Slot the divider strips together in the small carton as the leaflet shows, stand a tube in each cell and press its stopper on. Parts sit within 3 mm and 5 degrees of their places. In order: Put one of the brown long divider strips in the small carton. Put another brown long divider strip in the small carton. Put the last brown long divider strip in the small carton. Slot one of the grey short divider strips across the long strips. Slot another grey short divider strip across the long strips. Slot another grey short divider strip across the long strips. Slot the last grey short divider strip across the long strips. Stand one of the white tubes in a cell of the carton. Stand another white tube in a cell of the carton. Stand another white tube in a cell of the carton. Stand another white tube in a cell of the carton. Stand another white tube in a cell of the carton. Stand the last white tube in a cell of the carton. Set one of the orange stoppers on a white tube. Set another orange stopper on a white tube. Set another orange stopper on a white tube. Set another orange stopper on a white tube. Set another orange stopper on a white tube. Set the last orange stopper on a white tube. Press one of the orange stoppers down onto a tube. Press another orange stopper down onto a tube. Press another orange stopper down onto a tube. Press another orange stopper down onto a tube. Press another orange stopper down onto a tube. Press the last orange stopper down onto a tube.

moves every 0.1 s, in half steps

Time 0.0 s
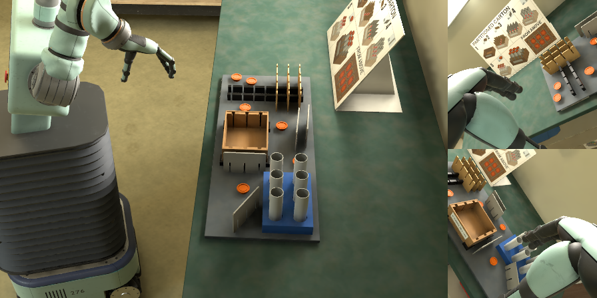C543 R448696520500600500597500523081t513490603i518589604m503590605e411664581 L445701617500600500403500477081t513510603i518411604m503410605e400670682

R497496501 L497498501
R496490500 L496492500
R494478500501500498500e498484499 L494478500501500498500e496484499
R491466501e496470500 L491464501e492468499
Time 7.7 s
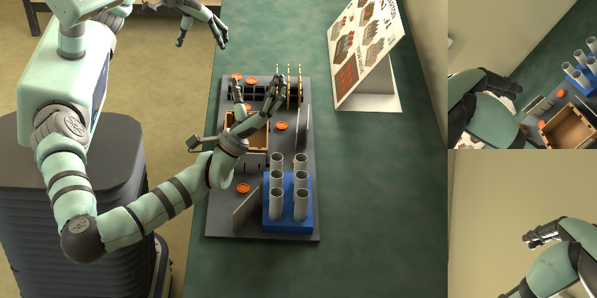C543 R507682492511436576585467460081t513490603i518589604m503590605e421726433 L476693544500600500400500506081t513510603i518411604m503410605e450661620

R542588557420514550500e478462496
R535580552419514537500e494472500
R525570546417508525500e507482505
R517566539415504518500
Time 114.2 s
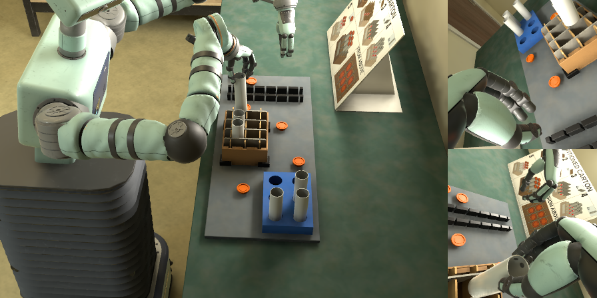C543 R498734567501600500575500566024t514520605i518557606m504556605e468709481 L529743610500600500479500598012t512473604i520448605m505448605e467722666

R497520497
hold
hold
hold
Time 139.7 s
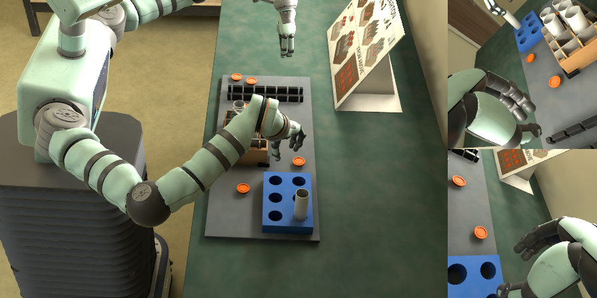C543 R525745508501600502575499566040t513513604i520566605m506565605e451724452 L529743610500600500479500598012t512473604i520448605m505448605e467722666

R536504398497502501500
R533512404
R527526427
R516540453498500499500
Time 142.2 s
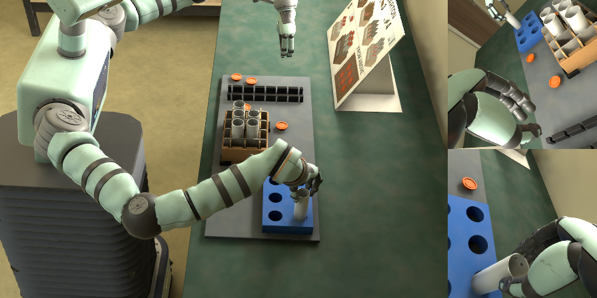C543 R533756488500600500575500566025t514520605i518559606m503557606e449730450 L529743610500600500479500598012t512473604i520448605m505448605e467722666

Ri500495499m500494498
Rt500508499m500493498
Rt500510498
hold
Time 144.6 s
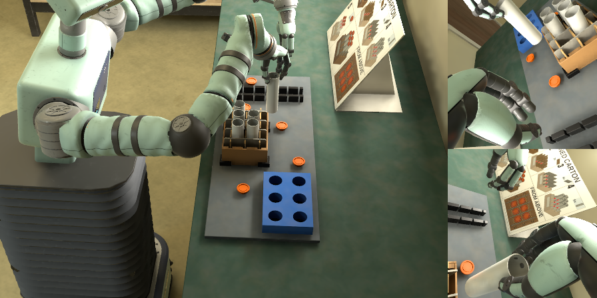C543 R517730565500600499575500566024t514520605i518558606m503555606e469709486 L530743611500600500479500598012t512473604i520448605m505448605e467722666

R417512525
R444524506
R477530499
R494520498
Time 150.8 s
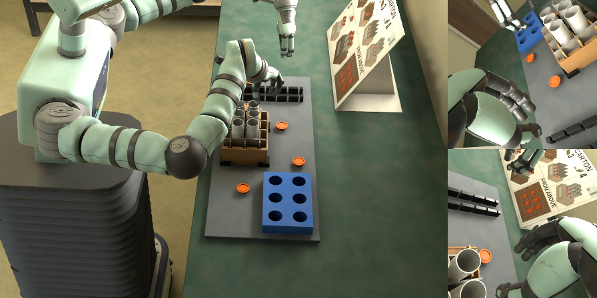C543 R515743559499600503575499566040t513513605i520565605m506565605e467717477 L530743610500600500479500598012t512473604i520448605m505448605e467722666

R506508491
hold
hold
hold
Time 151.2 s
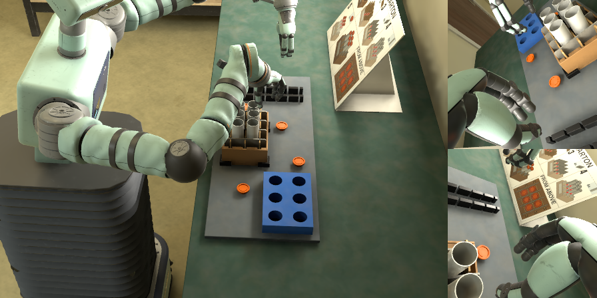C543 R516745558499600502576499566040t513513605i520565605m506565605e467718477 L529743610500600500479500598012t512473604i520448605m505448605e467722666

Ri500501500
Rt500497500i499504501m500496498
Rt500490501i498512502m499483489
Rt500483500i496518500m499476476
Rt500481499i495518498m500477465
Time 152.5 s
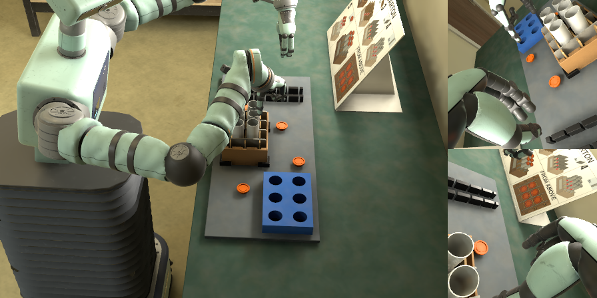C543 R519748555499600502575499566043t513503605i513580606m505537562e467720476 L529743610500600500479500598012t512473604i520448605m505448605e467722666

R548552450499500497500t500511500i500488500
R554560444t500506500i500489500
R554562444500500496500t500504500i500499500
R548566448t500508499i500496500m500500499
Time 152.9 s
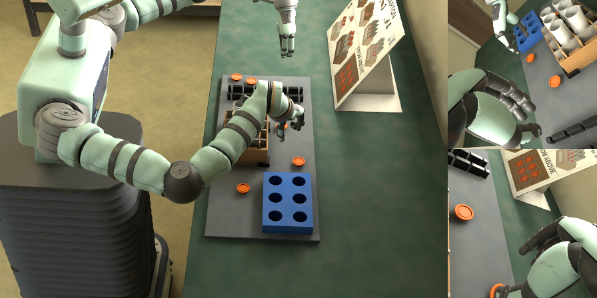C543 R531762543501600502575498566030t513511605i513570605m505537562e466730473 L530743610500600500479500598012t512473604i520448605m505448605e467722666

R538568457t500498500i500499500m500499500
R523556475t500502500i500493500
R508538490t500498500i500498500m500500501
R500518496t500505500i500496500m500501500
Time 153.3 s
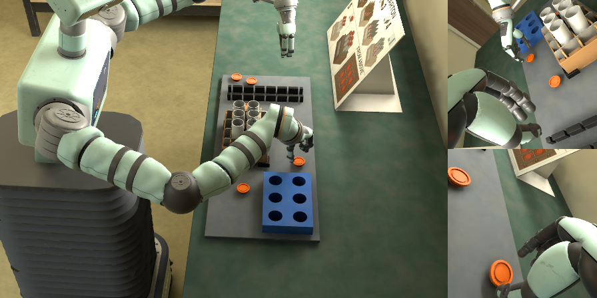C543 R536774538501600502575498566026t513513604i513565606m505536562e465737472 L530743610500600500479500598012t512473604i520448605m505448605e467722666

Rt500499500i500501500
Rt500499500
hold
R498498499
R499506502
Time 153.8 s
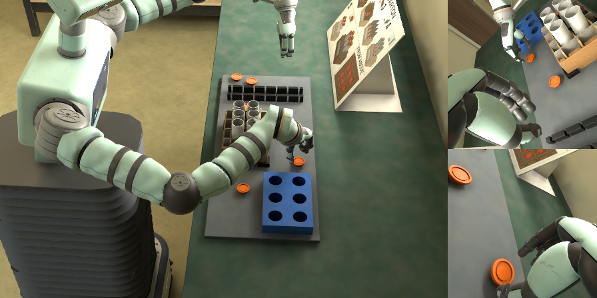C543 R536774538502600502575498566027t513512604i513566606m505537562e464738472 L529743610500600500479500598012t512473604i520448605m505448605e467722666

R501514503499500497500
R499518502
R497520501
hold
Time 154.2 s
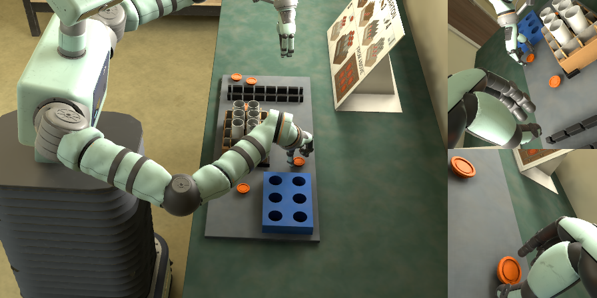C543 R537778539503600501575497566027t513512604i513566606m505537562e464740473 L530743610500600500479500598012t512473604i520448605m505448605e467722666

hold
hold
Rt500505500i500495500
hold
R498498499t500505500i500494500
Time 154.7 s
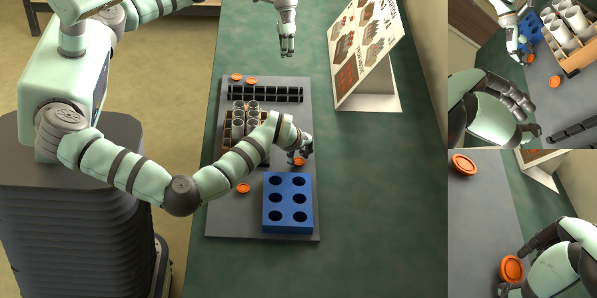C543 R537779539503600501575497566022t513515604i513563606m505537562e464741473 L529743610500600500479500598012t512473604i520448605m505448605e467722666

Rt500504500i500494500
Rt500504500i500494500
Rt500499500i500498500
Rt500504499i500495499
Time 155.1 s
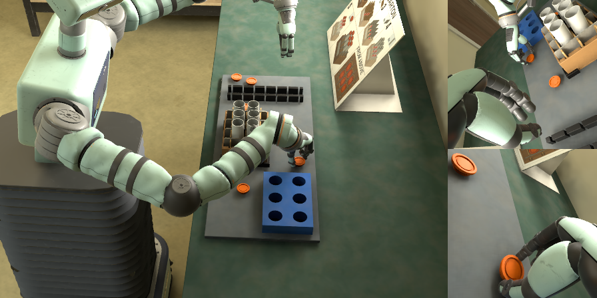C543 R537779539503600501575497566018t513517605i513559606m505537562e464741473 L529743610500600500479500598012t512473604i520448605m505448605e467722666

Rt500507499i501493498m500500497
R496488499
R496472499t501508499i501493499
R489450502i501493499m500500497
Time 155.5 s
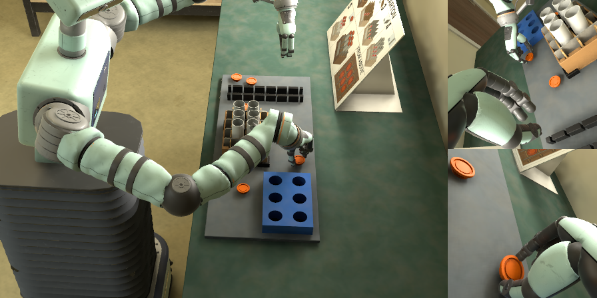C543 R537778539503600501575497566017t513518605i513558605m505537560e464739473 L530743610500600500479500598012t512473604i520448605m505448605e467722666

R476426506
R460412510m500500497
R443414514
R431422518501500503500m500500498
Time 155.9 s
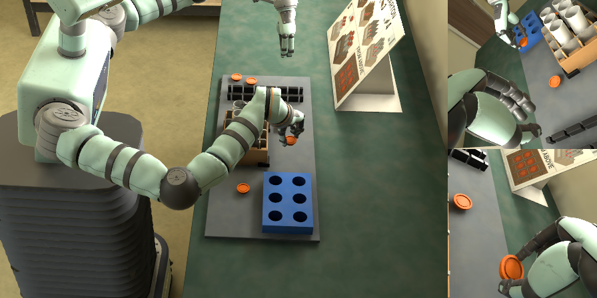C543 R530762541503600501575497566017t513518605i513558606m505537556e464730469 L530743610500600500479500598012t512473604i520448605m505448605e467722666

R421428521
R416438523
R413450524501498503500
R430474520
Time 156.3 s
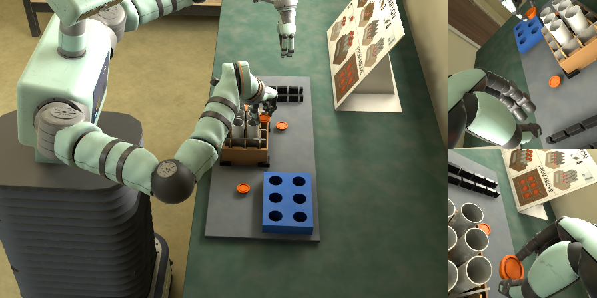C543 R511747546503600502575497566017t513518605i513558606m505537555e461721465 L529743610500600500479500598012t512473604i520448605m505448605e467722666

R464506510
R488518504
hold
R496500499
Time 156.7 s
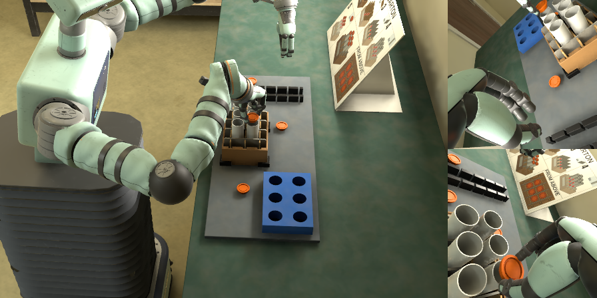C543 R506749548502600502575497566017t513518605i513558606m505537555e461721464 L530743610500600500479500598012t512473604i520448605m505448605e467722666

hold
hold
R500500500
R502506501498500499500
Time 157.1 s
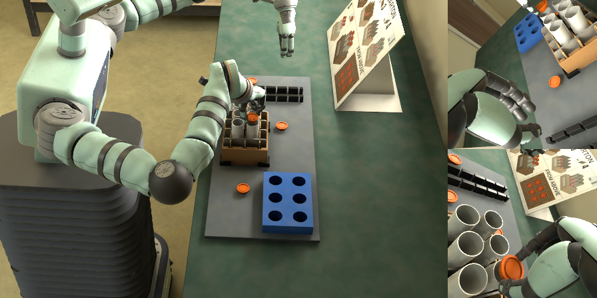C543 R506749548502600502575497566017t513518605i513558606m505537555e461721464 L529743610500600500479500598012t512473604i520448605m505448605e467722666

R500510500
R497510501
R496508500
R496506499
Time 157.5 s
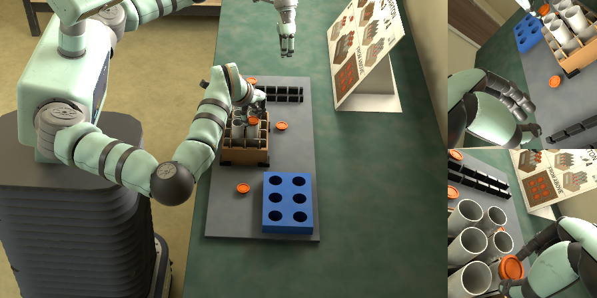C543 R506752548502600501575498566017t513518605i513558606m505537555e461722464 L530743610500600500479500598012t512473604i520448605m505448605e467722666

hold
R498498499
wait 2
Rt500504499i500496499
R498494499t499500500i500499500
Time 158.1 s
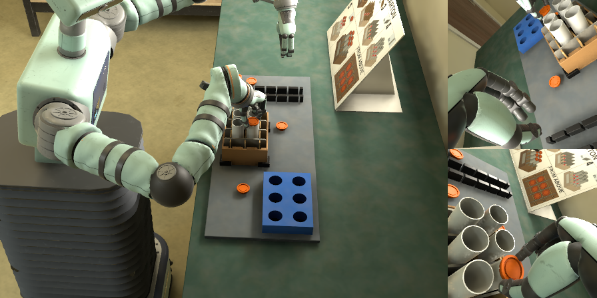C543 R506752548502600501575498566017t513518605i513558606m505537555e461723464 L529743610500600500479500598012t512473604i520448605m505448605e467722666

Rt500499500i500501500
R498494499t500498500i500502500
R496482499t500498500i500502500
R496470494t500497500i500503500
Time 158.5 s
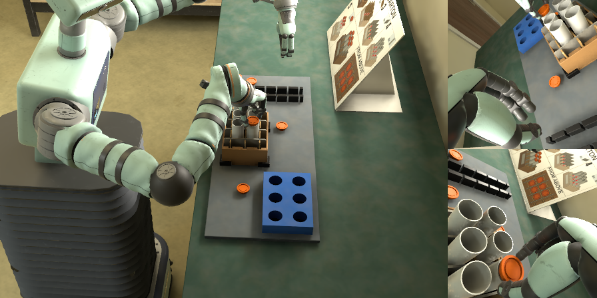C543 R506751548502600501575498566020t513516605i513560606m505537555e461722464 L530743610500600500479500598012t512473604i520448605m505448605e467722666

R490480466i500504500m500500502
R483500433t501500500m500499504
R480522415t500501500m500500505
R479540410m500500505
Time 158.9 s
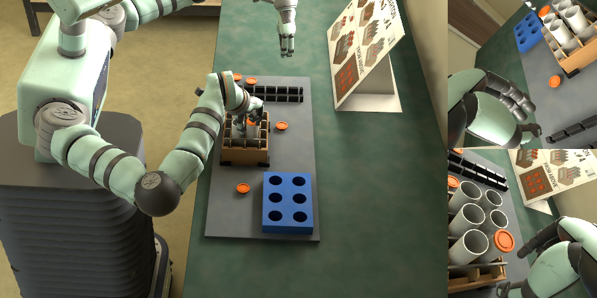C543 R504751536502600501575497566023t513514605i513564606m505536559e453722454 L529743610500600500479500598012t512473604i520448605m505448605e467722666

R479550410500500500500
R481554417m500500502
R484564436i500499500
R490572455
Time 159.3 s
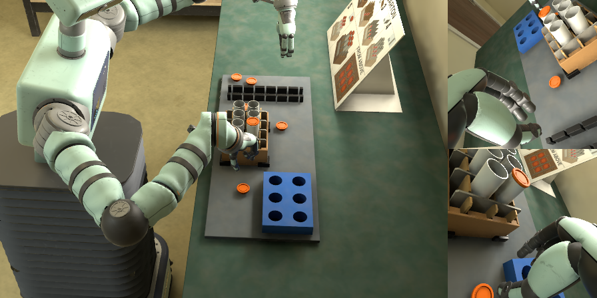C543 R500764518503600502575497566023t513515605i513564606m505537562e439727442 L529743610500600500479500598012t512473604i520448605m505448605e467722666

R494560476
R498540495
R497520501
hold
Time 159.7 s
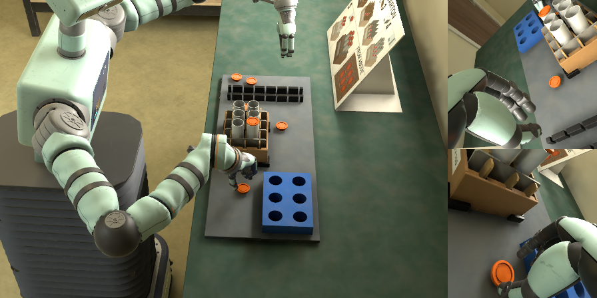C543 R499774515502600502575497566022t513515605i513563606m505537562e436732440 L530743610500600500479500598012t512473604i520448605m505448605e467722666

R497496501
hold
hold
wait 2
R499496502
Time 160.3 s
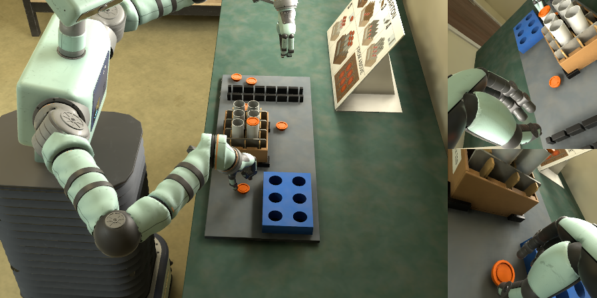C543 R499774515502600501575497566022t513515605i513563606m505537562e436732440 L529743610500600500479500598012t512473604i520448605m505448605e467722666

hold
hold
R497508501t500498500i500502500
R498518499t500497500i500503500
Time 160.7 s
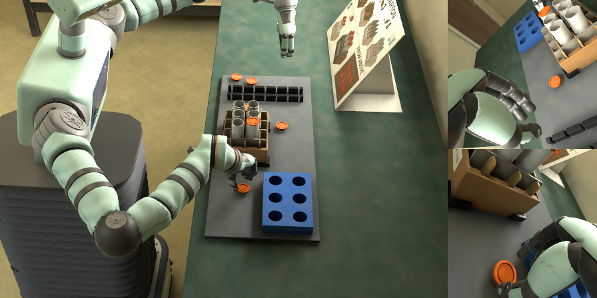C543 R500776515502600501575497566024t513514605i513564606m505537562e436733441 L529743610500600500479500598012t512473604i520448605m505448605e467722666

R498520499
R498518499
R498510499
hold
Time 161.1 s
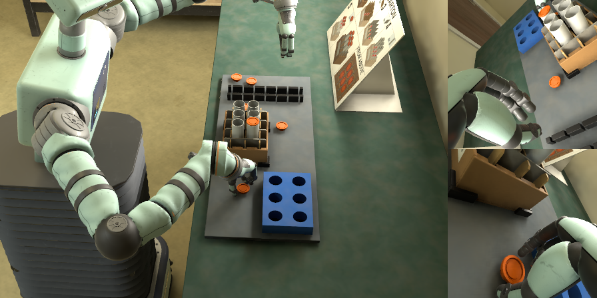C543 R500779515502600501575497566026t513512605i513566606m505537562e436735441 L529743610500600500479500598012t512473604i520448605m505448605e467722666

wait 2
Rt500506500i500494500
hold
Rt500506500i500494500
Rt500505500i500493500
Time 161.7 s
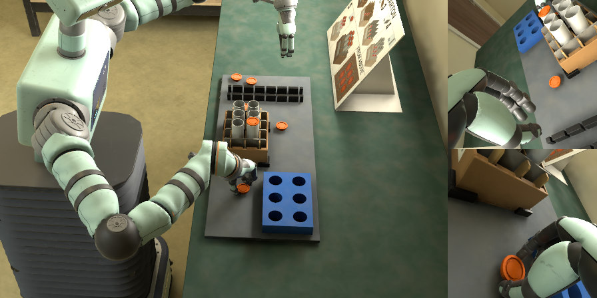C543 R500779515502600501575497566019t513517605i513561606m505537562e436735441 L529743610500600500479500598012t512473604i520448605m505448605e467722666

Rt500505500i500493500
Rt500503499i500495499
Rt501507498i501492497m500500498
Ri501493498m500500497
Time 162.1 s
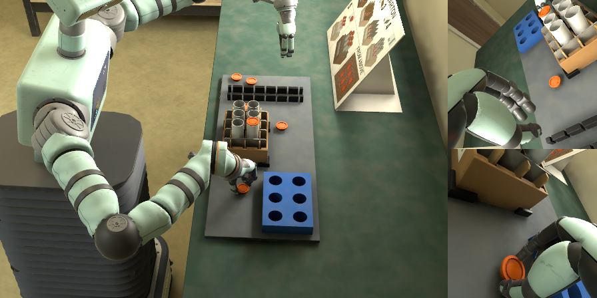C543 R500779515502600501575497566017t513518604i513558605m505537561e436735441 L529743610500600500479500598012t512473604i520448605m505448605e467722666

R499490502t501510498i501492498
R499478502m500500497
R497456503
R497432507502500501500
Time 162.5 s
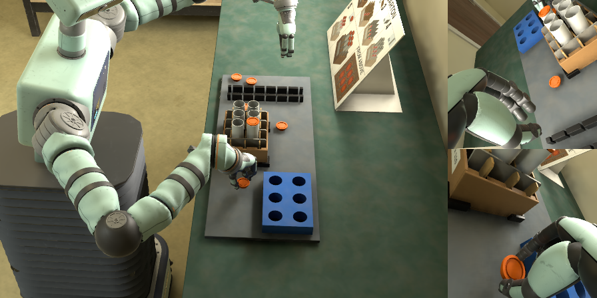C543 R500773516502600502575497566016t513518604i513558605m505537558e436732441 L530743610500600500479500598012t512473604i520448605m505448605e467722666

R496422522t500509499m500500497
R493424545
R492430564
R492436574
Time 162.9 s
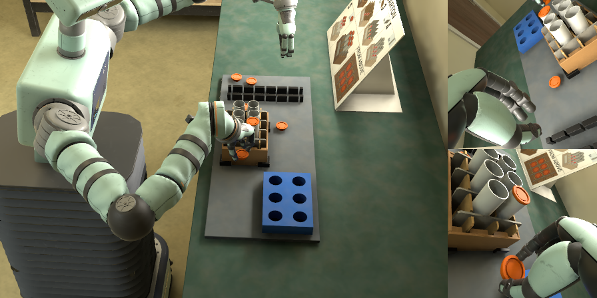C543 R499757526502600502575497566016t512518605i513558605m505537555e443725445 L529743610500600500479500598012t512473604i520448605m505448605e467722666

R493442579
R491444578
R490452575
R491468572
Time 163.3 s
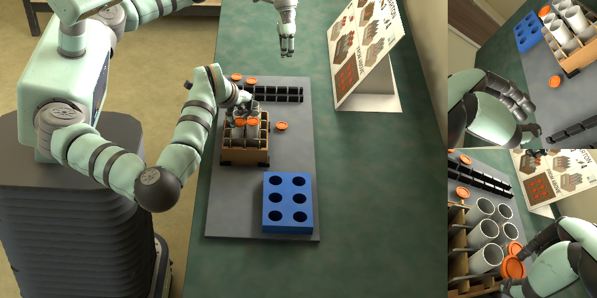C543 R497746544502600502575498566016t512519605i513558605m505537555e455718457 L529743610500600500479500598012t512473604i520448605m505448605e467722666

R494492554
R497512525
R497518503
hold
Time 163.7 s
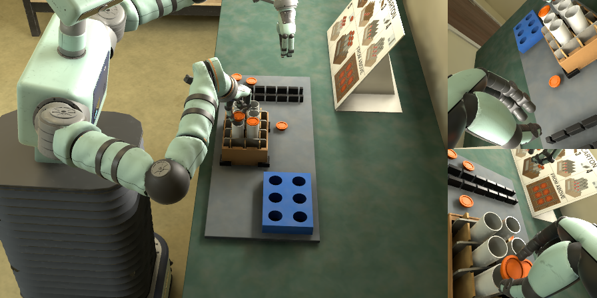C543 R497749549502600502575498566016t512519605i513558605m505537555e459719462 L530743610500600500479500598012t512473604i520448605m505448605e467722666

hold
hold
hold
R496502499500502500500
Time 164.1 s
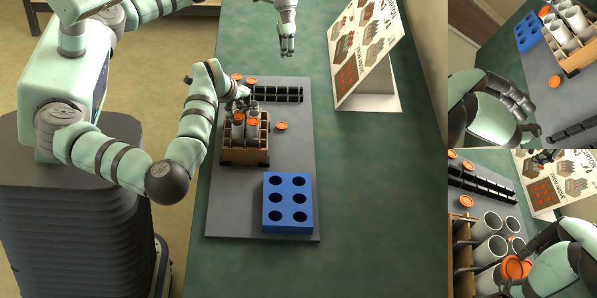C543 R497749549502600502575497566016t512519605i513558605m505537555e459719462 L529743610500600500479500598012t512473604i520448605m505448605e467722666

R497506497498502499500
R497508497
R496510499
R496510500
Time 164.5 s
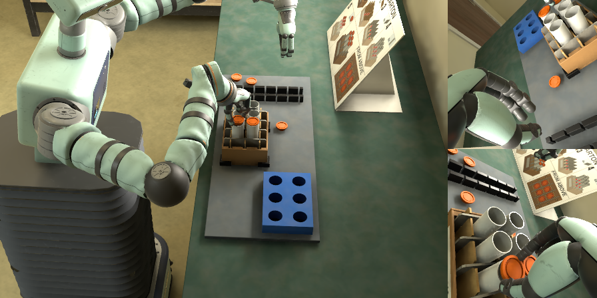C543 R497751548502600501576498565016t512519605i513558605m505537555e459720462 L529743610500600500479500598012t512473604i520448605m505448605e467722666

R498508499
R498502499
hold
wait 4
R497498497
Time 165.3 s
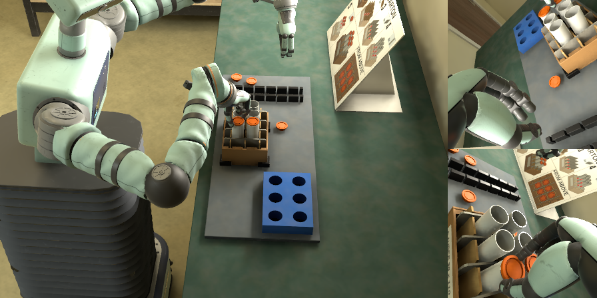C543 R497752549502600501576498565016t512519605i513558605m505537555e459721462 L529743610500600500479500598012t512473604i520448605m505448605e467722666

hold
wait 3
Lt500501501i500498501
Lt500509502i499489502m500505497
Lt500522502i499476502m499515480
